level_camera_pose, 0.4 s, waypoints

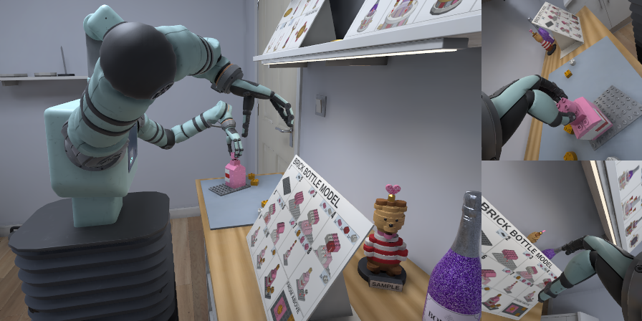R 54 120 643, 21 95 -23, 97 -23 -7, 81, tips 13 -10 103, 18 89 104, 3 89 105. L -34 345 1238, 0 100 -2, -60 2 80, 26, tips 13 -19 104, 18 -57 105, 3 -58 105. Base. Camera 504, 0 29 96, 100 2 0
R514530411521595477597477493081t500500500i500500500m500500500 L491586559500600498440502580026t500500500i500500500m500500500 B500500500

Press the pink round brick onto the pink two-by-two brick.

R514530411521595477597476493081 L492587560500600498441502580011t500493499i500505499m500503499
